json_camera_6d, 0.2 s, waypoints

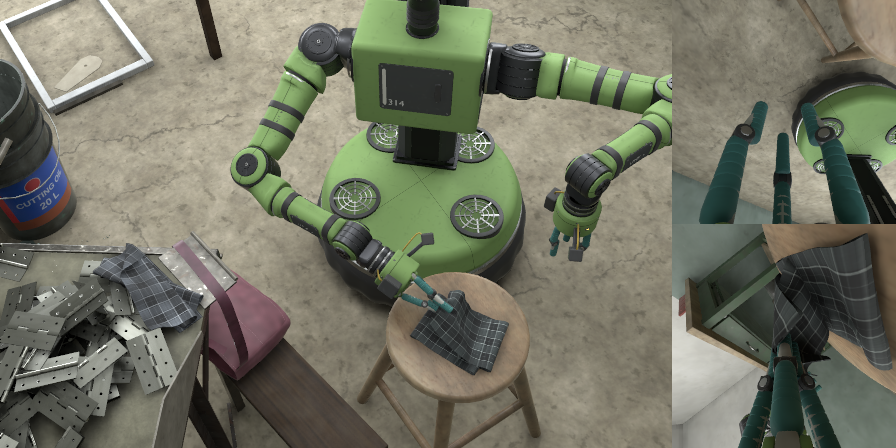R 217 168 1526, 80 59 -10, -20 41 89, 4. L 469 47 1576, 7 59 81, -96 27 -12, 41. Camera 1872, -7 -58 -81
{"right": {"position": [0.217, 0.168, 1.526], "rotation": [-0.564, 0.695, -0.447, -0.197, 0.412, 0.890], "gripper": 0.004}, "left": {"position": [0.469, 0.047, 1.576], "rotation": [0.288, 0.764, -0.578, -0.955, 0.273, -0.116], "gripper": 0.041}}

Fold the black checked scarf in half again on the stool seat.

{"right": {"position": [0.208, 0.171, 1.540], "rotation": [-0.562, 0.695, -0.449, -0.216, 0.401, 0.890], "gripper": 0.000}, "left": {"position": [0.469, 0.047, 1.576], "rotation": [0.288, 0.764, -0.578, -0.955, 0.273, -0.115], "gripper": 0.041}}
